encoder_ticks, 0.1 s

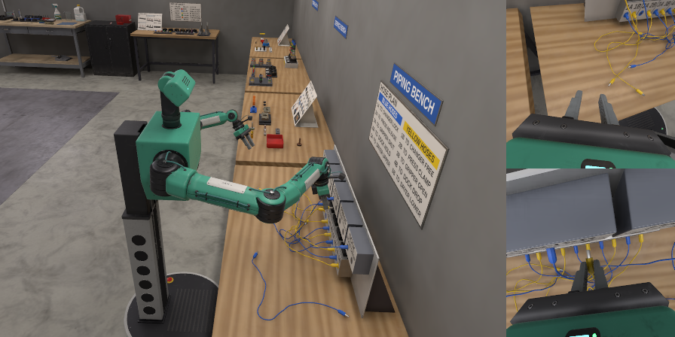R joints 85 19 -87 77 71 -82 60, 724 -54 237, 27 -1 -96, -1 -100 0, 13. L joints -45 50 55 121 86 -71 -30, 382 554 217, 56 -27 -79, -44 -90 0, 33. Torso joints 732. Base. Camera 387 -1402 1184, 1 87 -50, 100 1 3
3018,2262,1053,2929,2861,1115,2732,13,1531,2621,2677,3421,3031,1235,1709,33,732,0,0,2048

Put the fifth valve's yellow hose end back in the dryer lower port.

3017,2263,1053,2931,2860,1116,2732,0,1531,2621,2676,3421,3031,1235,1709,33,732,0,0,2048
